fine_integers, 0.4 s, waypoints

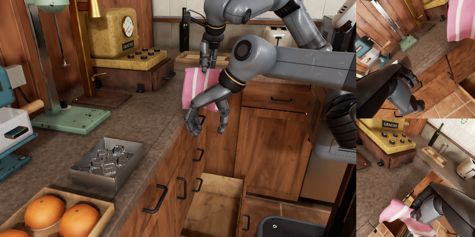R 505 10 1056, 5 23 -97, 21 -95 -22, 0, tips 15 39 123, 24 52 125, 6 53 124, -13 48 121. L 428 291 977, -8 0 -100, -100 0 8, 42, tips 17 -17 123, 26 -76 125, 6 -76 125, -15 -76 121. Camera 328 882 1301, 27 -85 -44, -96 -29 -1
50524,973,105590,-28972,-2983,-1057,0,1504,3856,12349,2394,5237,12515,560,5312,12369,-1263,4772,12087,42830,29076,97681,21785,-21772,-837,4201,1679,-1748,12342,2615,-7571,12484,560,-7628,12451,-1517,-7593,12120

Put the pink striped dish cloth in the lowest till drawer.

44305,-3443,100207,-28309,-3914,-736,0,2163,7415,10500,2194,3043,11408,560,4394,11913,-1267,4832,12096,42831,29090,97681,21797,-21778,-845,4176,1684,-1726,12343,2576,-7555,12480,560,-7644,12447,-1481,-7588,12118
